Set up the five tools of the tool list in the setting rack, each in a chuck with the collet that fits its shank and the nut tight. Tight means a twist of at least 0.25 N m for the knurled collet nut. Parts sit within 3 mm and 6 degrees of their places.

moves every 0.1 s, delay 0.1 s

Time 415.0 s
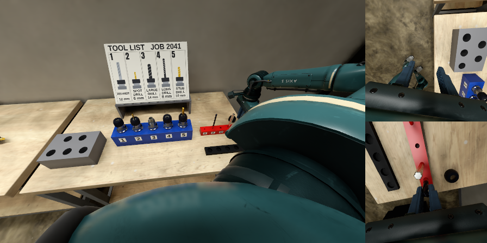C546 R575612364501600500489500599013e610527303 L375575274500600500517500599050e375538201 E460546

R500481500
R500476499
R499472499
R499466500e504499491
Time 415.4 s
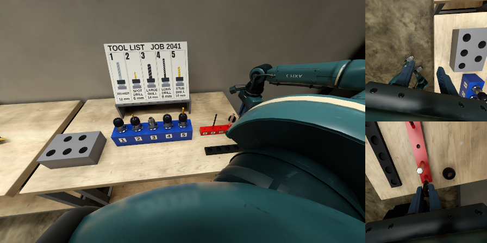C546 R575604364501600501489500599013e611526299 L375575274500600500517500599050e375538201 E460546

R500462500
R500458501500500501500
R499458501
R495458499
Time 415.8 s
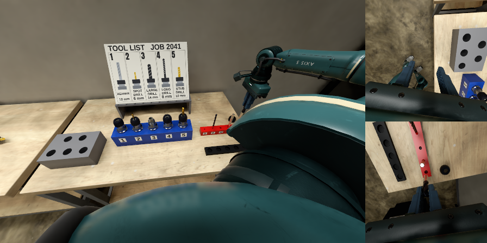C546 R575587364500600501489499599013e612525297 L375575274500600500517500599050e375538201 E460546

R488464496
R476477491
R464491487e496507511
R459497486
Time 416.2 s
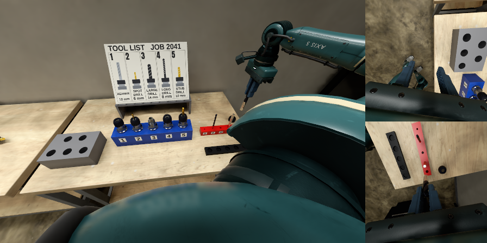C546 R569574362500600501489499599013e611525298 L375575274500600500517500599050e375538201 E460546

R459498486
R459498485
R459499484
R458499484
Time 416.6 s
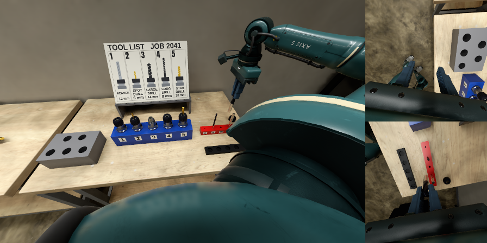C546 R550572355500600501489499599013e607529308 L375574274500600500517500599050e375537201 E460546

R458499485
R459498485
R459497485
R459498485e470519533
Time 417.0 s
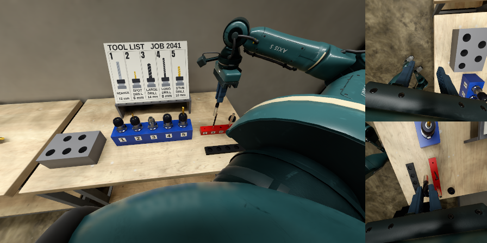C546 R532572348500600501489499599013e598536321 L375574274500600500517500599050e375537202 E460546

R458498485
R457498488e460517532
R457499492
R456499498e456506526
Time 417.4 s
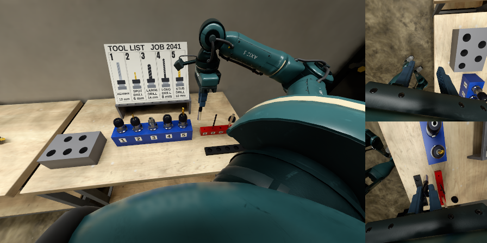C546 R513572343500600501489499599013e581545335 L375575274500600500517500599050e375537201 E460546

R455500503e458496522
R455499508e460489518
R455501509e462485514
R456501510e464483511 Le500502501
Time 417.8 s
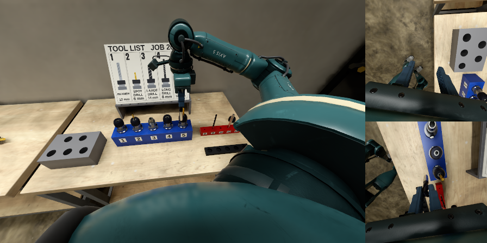C546 R494572344501600500489500599013e563542343 L375575274500600500517500599050e375537201 E460546

R457501511e463486509
R459501511e464488506
R461500510 Le500500500
R466501509
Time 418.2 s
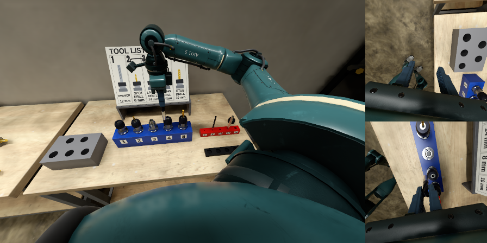C546 R478578350501600500488500599013e549542348 L377580274500600500516500599050e378543201 E460546

R472503508
R478503506
R485507503
R492509502
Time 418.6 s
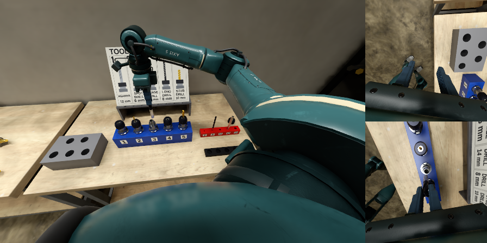C545 R463577354500600501489499599013e536541349 L374579276500600500516500599050e375542203 E460546

R498508501
R501505500
hold
hold
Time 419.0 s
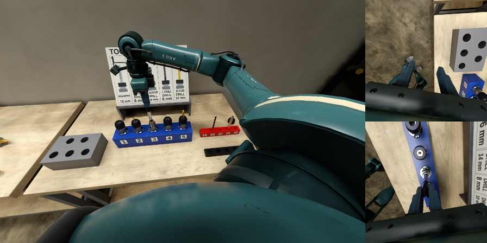C545 R462580354500600501489499599013e536543349 L374579276500600500516500599050e375542203 E460546

R500499500
hold
hold
hold
R500499500
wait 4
R500500500
R500501500
hold
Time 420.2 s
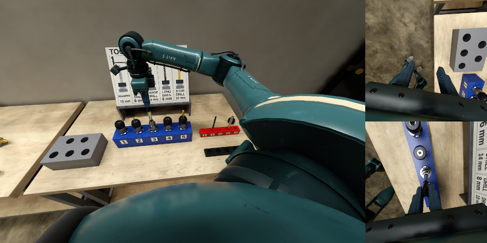C545 R462580354500600501489499599013e536543349 L374579276500600500516500599050e375542203 E460546

R501502500
hold
R500501500
R500501500
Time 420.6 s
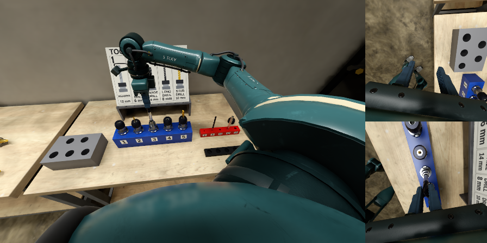C545 R462581354500600501489499599013e536543349 L374579276500600500516500599050e375542203 E460546

R500502500
R500503500
R500504500
R500505499
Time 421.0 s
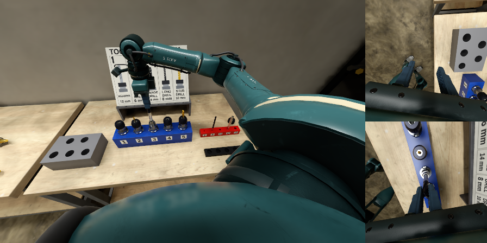C545 R462582354500600501489499599013e536544349 L374579276500600500516500599050e375542203 E460546

R500505499
R500505500
R500505500
R500505500
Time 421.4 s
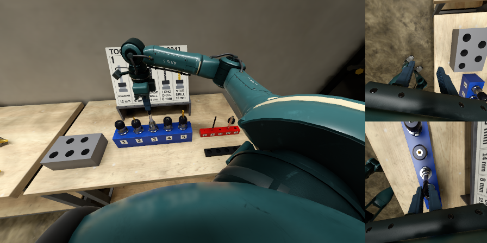C545 R462585354500600500489500599013e536545349 L374579276500600500516500599050e375542203 E460546

R500505500
R500505500
R500505500
R500505501
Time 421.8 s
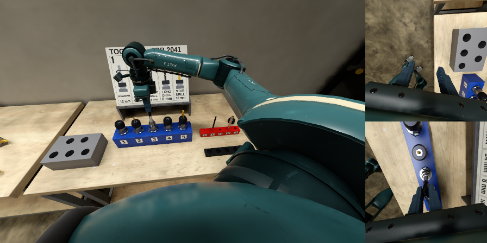C545 R462587354500600501489499599013e537546349 L374579276500600500516500599050e375542203 E460546

R500505501
R500506500
R499506499
R499505500
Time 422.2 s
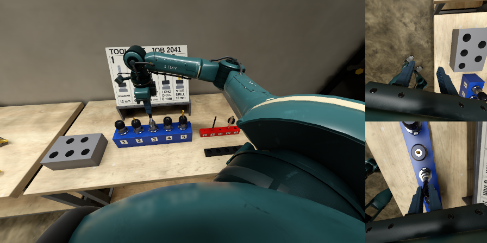C545 R462590354500600501489499599013e537547349 L374579276500600500516500599050e375542203 E460546

R500505500
R500505500
R500504500
R500502500
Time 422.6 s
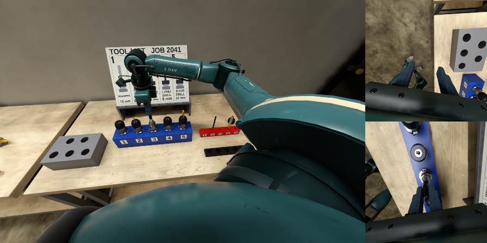C545 R462592354500600500489500599013e537548349 L374579276500600500516500599050e375542203 E460546

R500502499
hold
R500500500
hold
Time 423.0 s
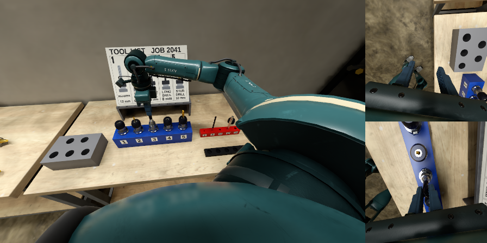C545 R462592354500600501489499599013e537548349 L374579276500600500516500599050e375542203 E460546

hold
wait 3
R500500500500500500519
hold
hold
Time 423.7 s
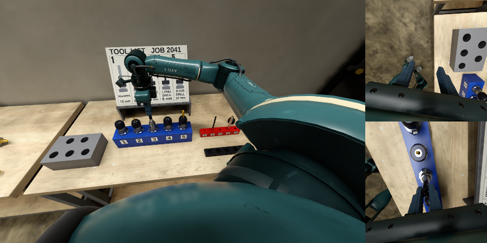C545 R462592354500600501489499599022e537548349 L374579276500600500516500599050e375542203 E460546

hold
hold
hold
R500496500e499503500 Le500505501
R500492500
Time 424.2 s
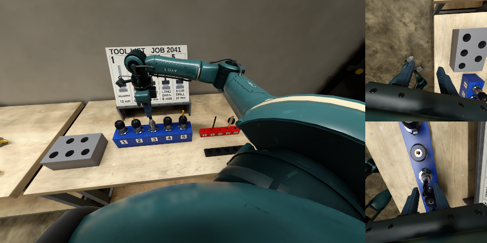C545 R462592354500600501489499599032e537548349 L374579276500600500516500599050e375543203 E460546

R500485500
R501480501
R509479503
R518481506
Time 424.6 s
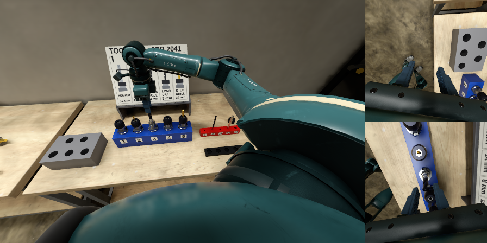C546 R466586353500600501488499599032e541547348 L377580274500600500516500599050e378545202 E460546

R530488509
R539497511
R543502512
R544502512
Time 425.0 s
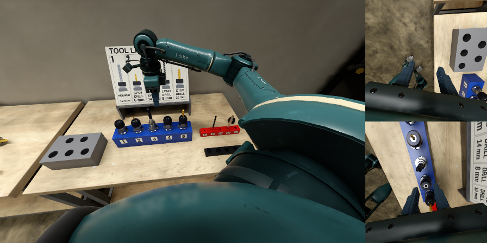C546 R480582357500600501488499599032e555546347 L377580274500600500516500599050e378545202 E460546

R543501512
R543501512
R544501512
R544501512
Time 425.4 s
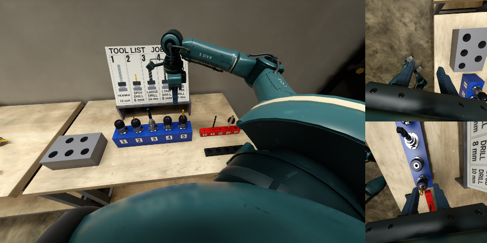C546 R498583363500600501488499599032e572545343 L377580274500600500516500599050e378545202 E460546

R544502512
R543502513
R543502513
R543502513500501500504
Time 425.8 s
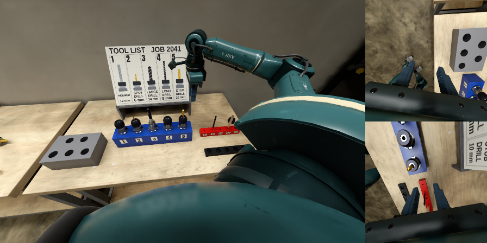C546 R517584368500600501488499599032e587544335 L377580274500600500516500599050e378545202 E460546

R543503512
R543505512500500499503
R542510512
R541514512500500500505e518499482
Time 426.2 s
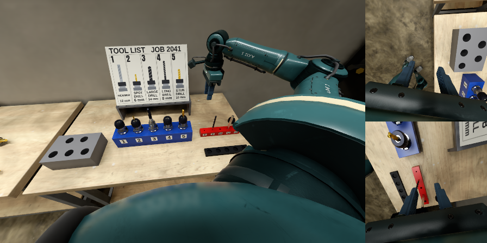C546 R536585374500600501489499599037e597542326 L377580274500600500516500599050e378545202 E460546

R540515513500500500500
R539514513500500500505
R540515511
R541516509500500499505
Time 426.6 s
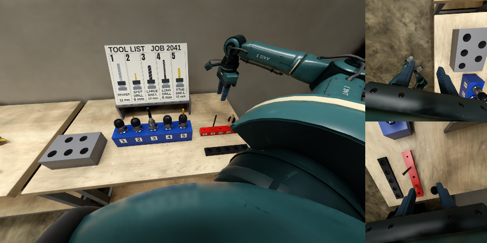C546 R553591379500600500489500599047e603539320 L377579274500600500516500599050e378544202 E460546

R542516510
R541517511500500500504e507500490
R536521511 Le500497499
R530528509e502501498
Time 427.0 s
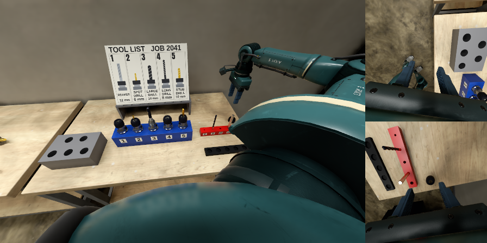C546 R571598384500600500489500599056e606538316 L377579274500600500516500599050e378544202 E460546

R519535506
R509541503
R503543502
R501544501
